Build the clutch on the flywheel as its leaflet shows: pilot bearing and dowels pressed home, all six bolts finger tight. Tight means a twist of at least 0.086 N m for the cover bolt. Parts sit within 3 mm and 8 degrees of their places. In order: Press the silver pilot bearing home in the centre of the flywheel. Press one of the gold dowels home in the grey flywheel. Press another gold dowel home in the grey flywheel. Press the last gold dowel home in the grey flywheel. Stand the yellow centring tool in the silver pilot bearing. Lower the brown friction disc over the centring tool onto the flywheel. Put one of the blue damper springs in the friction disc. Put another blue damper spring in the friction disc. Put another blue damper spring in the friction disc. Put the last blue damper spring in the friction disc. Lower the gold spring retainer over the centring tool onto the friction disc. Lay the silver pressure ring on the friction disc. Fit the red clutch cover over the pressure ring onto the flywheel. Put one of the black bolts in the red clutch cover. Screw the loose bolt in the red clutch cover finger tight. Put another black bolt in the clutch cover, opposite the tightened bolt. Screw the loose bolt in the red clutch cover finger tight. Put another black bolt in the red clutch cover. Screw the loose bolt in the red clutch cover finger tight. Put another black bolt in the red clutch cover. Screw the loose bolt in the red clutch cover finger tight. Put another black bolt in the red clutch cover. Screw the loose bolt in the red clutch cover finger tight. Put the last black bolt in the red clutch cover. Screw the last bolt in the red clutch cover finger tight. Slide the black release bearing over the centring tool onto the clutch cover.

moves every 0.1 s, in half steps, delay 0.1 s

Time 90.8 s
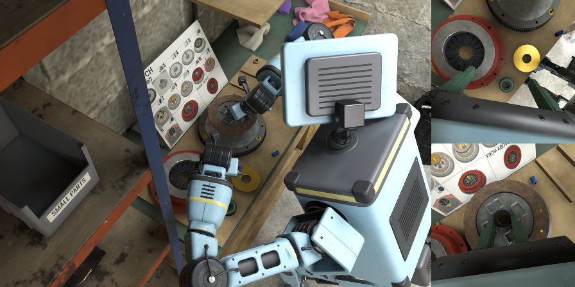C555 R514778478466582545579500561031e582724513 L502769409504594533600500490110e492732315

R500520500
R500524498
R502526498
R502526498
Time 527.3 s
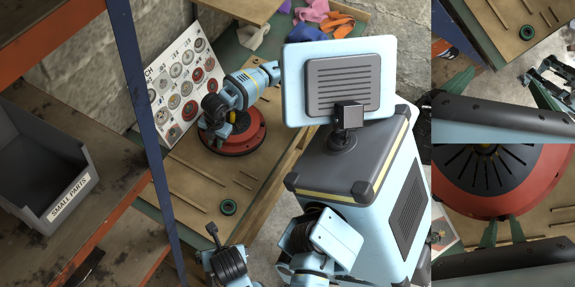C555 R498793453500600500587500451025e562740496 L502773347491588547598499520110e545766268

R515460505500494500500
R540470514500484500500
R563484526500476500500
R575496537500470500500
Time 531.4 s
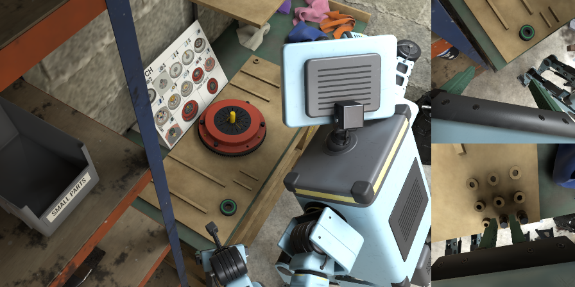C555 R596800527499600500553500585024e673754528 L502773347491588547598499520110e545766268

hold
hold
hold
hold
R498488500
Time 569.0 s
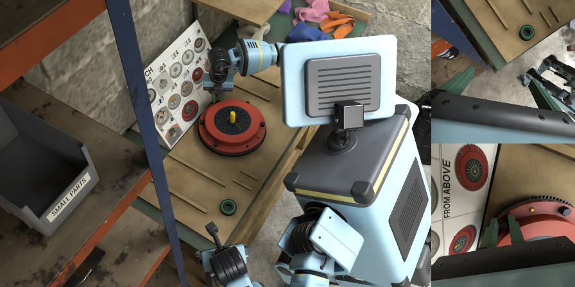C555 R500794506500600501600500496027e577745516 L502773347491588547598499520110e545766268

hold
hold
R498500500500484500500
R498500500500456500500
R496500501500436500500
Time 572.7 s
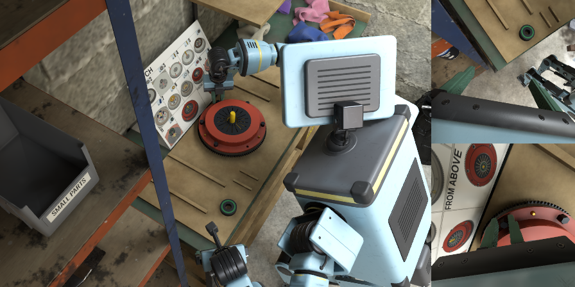C555 R500794506500600501598500518021e577746515 L502773347491588547598499520110e545767269

R496500499500426500500
R496500499500428500500
R498500498500430500500
R499500496500438500500
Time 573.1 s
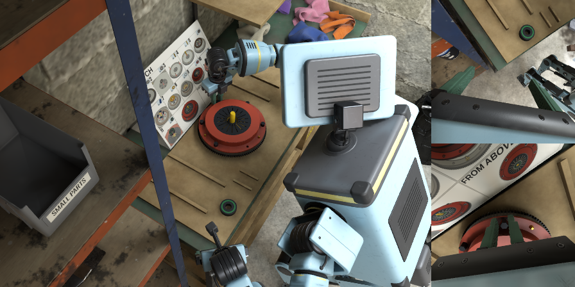C555 R499794506499600500575500566021e576746515 L502773347491588547598499520110e545767269

R500500498500464500500
R500500500500488500500
R500500500
hold
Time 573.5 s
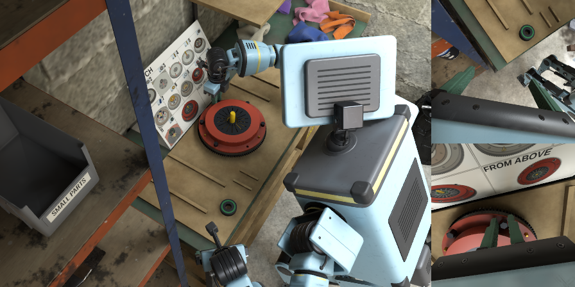C555 R499794505499600500553500585021e576747515 L502773347491588547598499520110e545767269

R500500500500500500479
hold
hold
hold
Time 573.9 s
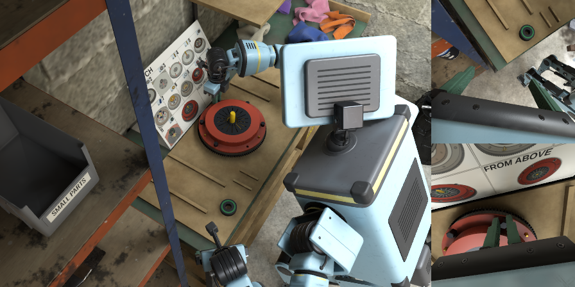C555 R499794505499600500553500585014e576747515 L502773347491588547598499520110e545767269

R500500500502506500500
R500500502500530500500
R502500502500554500500
R503500504500570500500
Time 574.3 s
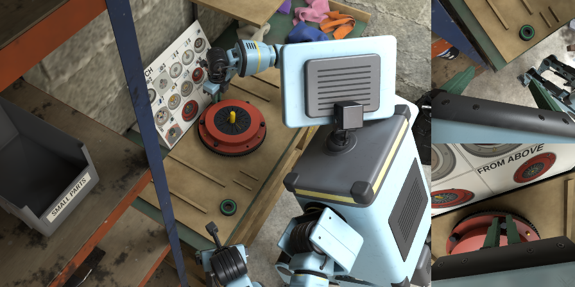C555 R499794506500600500565500576014e576747515 L502773347491588547598499520110e545767269

R503500504500574500500
R504500501500574500500e500490502
R504500501500574500500
R504498501500570500500
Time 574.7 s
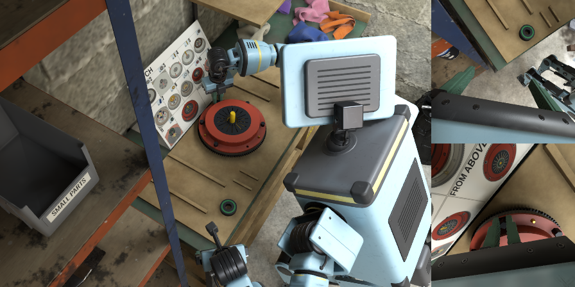C555 R500794506500600500595500532014e576746515 L502773347491588547598499520110e545767269

R504498499500560500500
R502498500500538500500
R500498500500514500514
R500498500500502500507
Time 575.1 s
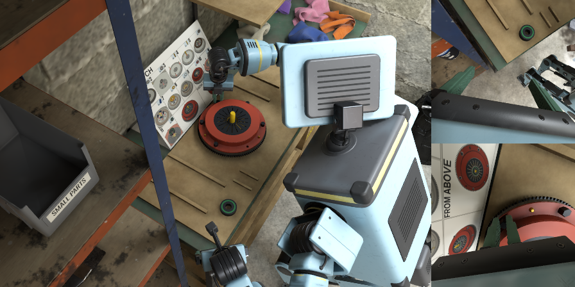C555 R500794506500600501600500496014e577745516 L502773347491588547598499520110e545767269

hold
hold
hold
hold
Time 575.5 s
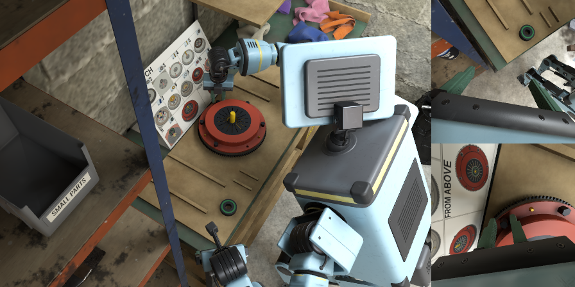C555 R500794506500600501600500496025e577745516 L502773347491588547598499520110e545767269

R500500500500494500500
R498500498500470500500
R496502499500444500500
R496502499500430500500
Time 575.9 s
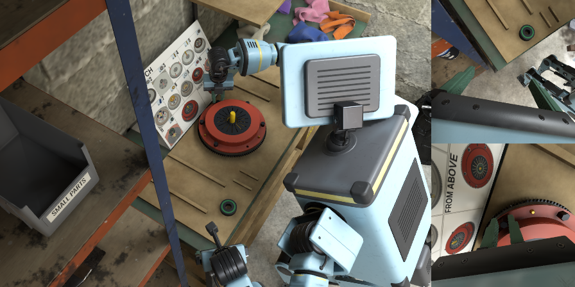C555 R500794506500600501599500511021e577745516 L502773347491588547598499520110e545767269

R496500501500426500500
R496498499500426500500
R497500496500426500500
R497500496500430500500
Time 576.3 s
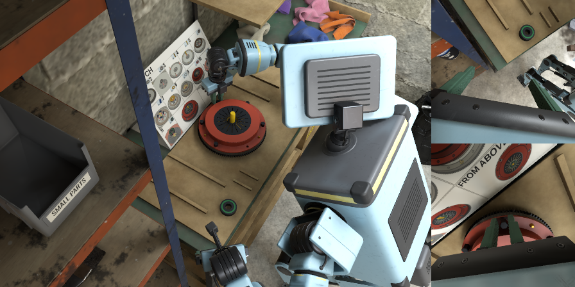C555 R499794506500600500575500566021e576746515 L502773347491588547598499520110e545767269

R498500498500440500500
R498500498500464500500
hold
R500500500
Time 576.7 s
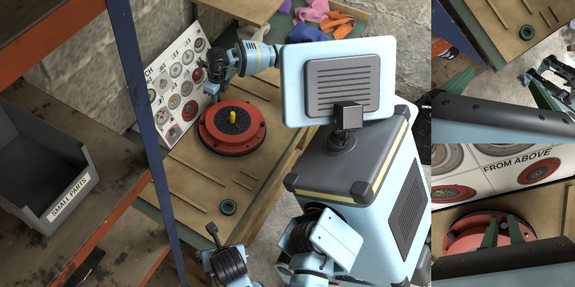C555 R499794505499600500553500585021e575747514 L502773347491588547598499520110e545767269

R500500500500500500479
hold
R500500500
hold
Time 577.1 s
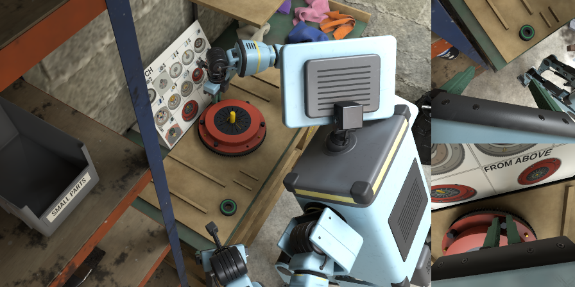C555 R499794505499600500553500585014e575747514 L502773347491588547598499520110e545767269

R500500500500506500500
R500500502500530500500
R502500502500556500500
R503500504500568500500
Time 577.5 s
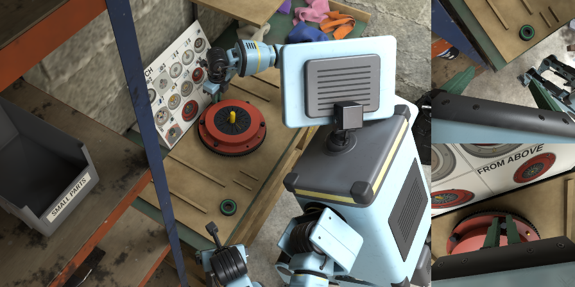C555 R499794506500600500565500576014e576747514 L502773347491588547598499520110e545767269

R502498502500572500500
R504498501500574500500e500490502
R504498501500574500500
R504498499500570500500
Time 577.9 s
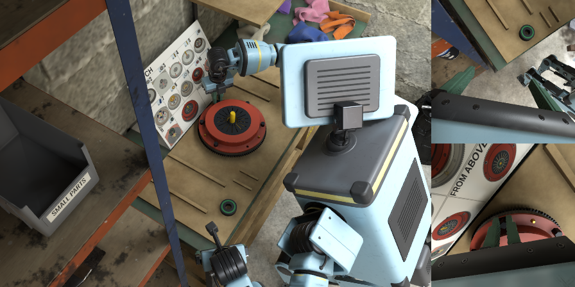C555 R500794506500600500595500532014e576746515 L502773347491588547598499520110e545767269

R504498499500560500500
R502498500500536500500
R500498500500514500500
hold
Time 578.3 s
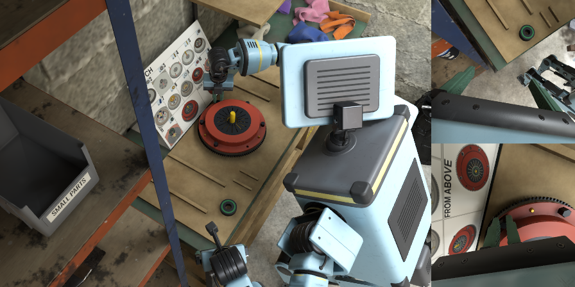C555 R500794506500600501600500497014e577745516 L502773347491588547598499520110e544767269

R500498498
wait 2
R500498498500500500515
R500498498500500500507
hold
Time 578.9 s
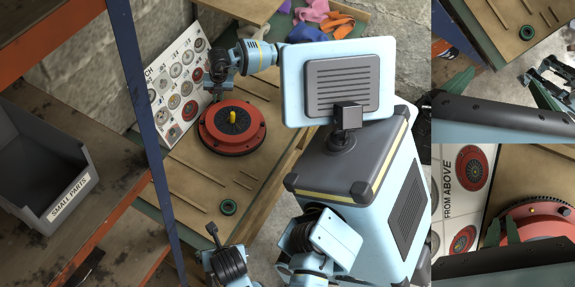C555 R500794506500600501600500496020e577745516 L502773347491588547598499520110e544767269

hold
R500502502500484500500
R498502502500456500500
R496500501500436500500
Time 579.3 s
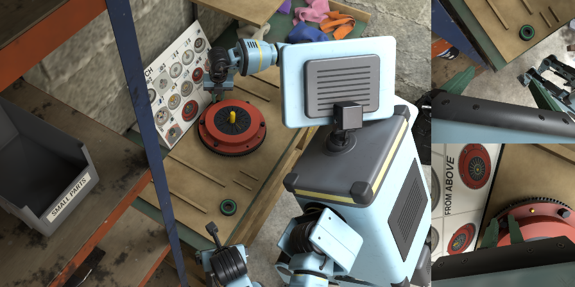C555 R500794506500600501600500505021e577745516 L502773347491588547598499520110e544767269

R496500499500428498500
R496500499500426498500
R495502497500424500500
R497502496500428500500
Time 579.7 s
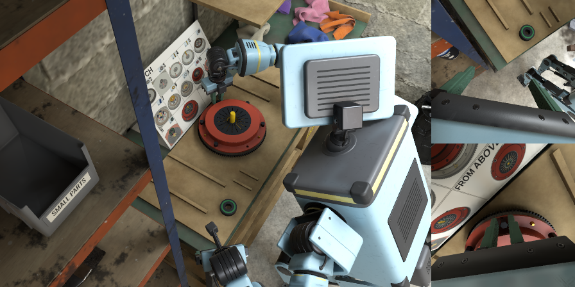C555 R499794506500600500583500555021e576746515 L502773347491588547598499520110e545767269

R497500496500432500500
R498498498500450500500
R500500500500476500500
hold
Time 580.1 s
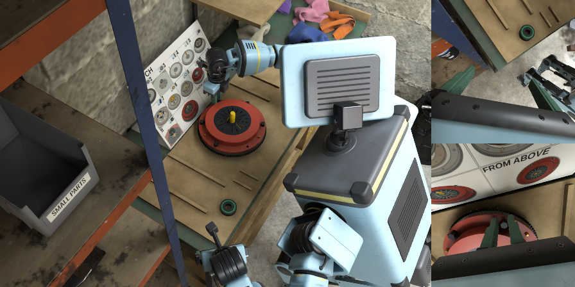C555 R499794505500600500553500585021e575747514 L502773347491588547598499520110e544767269

R500500500
R498500500500500500479
hold
R500500500
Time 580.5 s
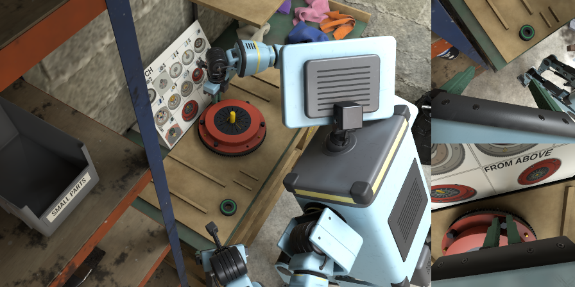C555 R499794505500600500552500585014e575747514 L502773347491588547598499520110e544767269

hold
R500500500500506500500
R500500502500530500500
R502500502500556500500
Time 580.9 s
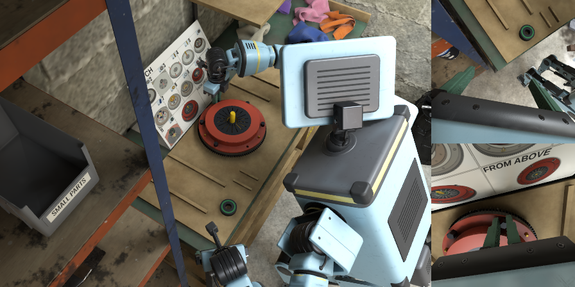C555 R499794505500600500556500583014e575747514 L502773347491588547598499520110e544767269

R502500502500570500500e507492503
R502500502500574500500
R504500501500574500500
R504500501500574500500
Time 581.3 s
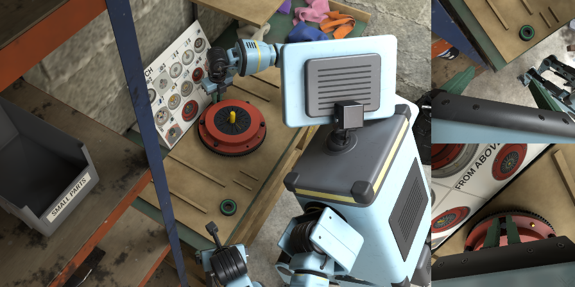C555 R499794506500600500590500544014e576746515 L502773347491588547598499520110e545766269

R504500499500568500500
R502500500500560500500
R502500500500536500500
R500500500500514500514
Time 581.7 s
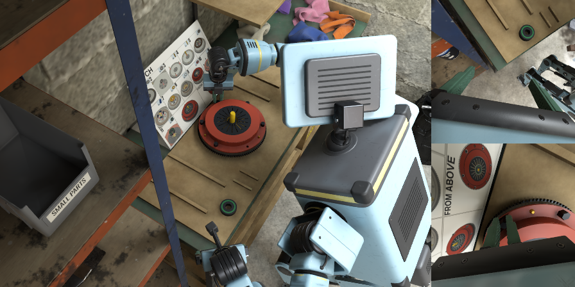C555 R500794506500600500600500499014e577746515 L502773347491588547598499520110e545766269

R500500498500502500507
hold
R500500500
R500500502500496500500
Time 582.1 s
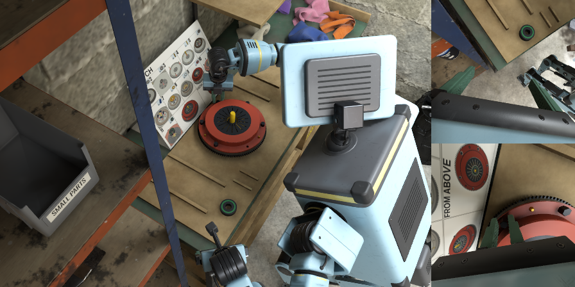C555 R500794506500600500600500497021e577746515 L502773347491588547598499520110e545766268

R498500500500472500500
R496500499500444500500
R496500499500430500500
R498500498500426500500
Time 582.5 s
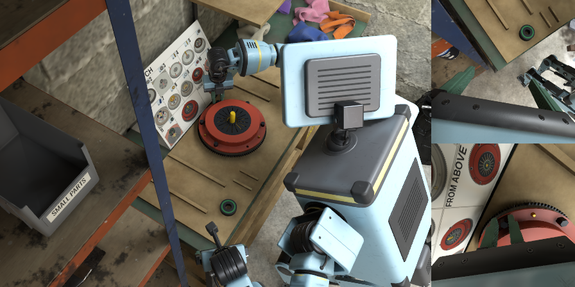C555 R500794506500600500597500524021e576746515 L502773347491588547598499520110e545766268

R498500498500426500500
R496500499500426500500
R496500499500430500500
R497500496500440500500
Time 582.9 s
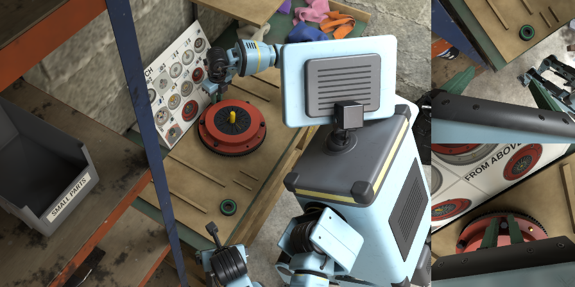C555 R499794506500600500570500571021e576747515 L502773347491588547598499520110e545766268

R500500498500464500500
R500500498500486500500
hold
hold
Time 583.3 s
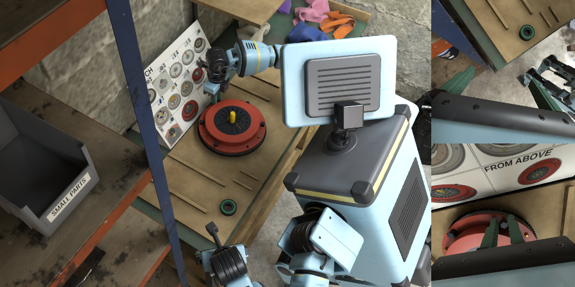C555 R499794505500600500552500585021e575747514 L502773347491588547598499520110e545766268

R500500500500500500479
hold
hold
hold
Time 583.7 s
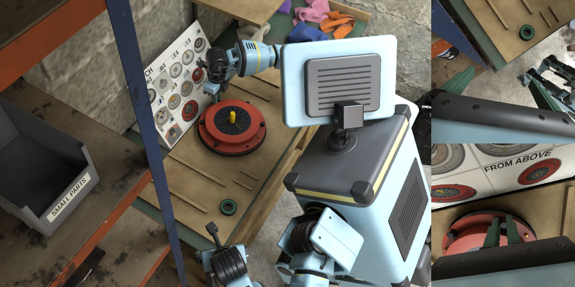C555 R499794505500600500552500585014e575747514 L502773347491588547598499520110e545766268

R500500500500506500500
R500500500500530500500
R502500502500556500500
R502500502500570500500e505492503
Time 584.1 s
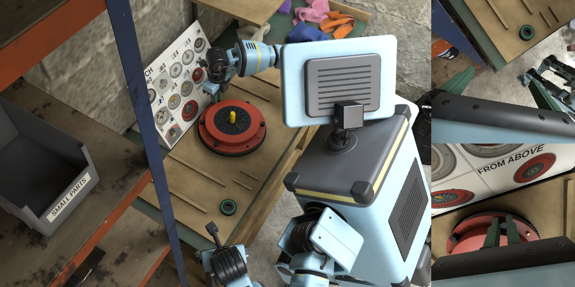C555 R499794506500600500564500576014e575747514 L502773347491588547598499520110e545766268

R502500502500574500500
R504500501500574500500
R504500501500574500500
R504500499500570500500
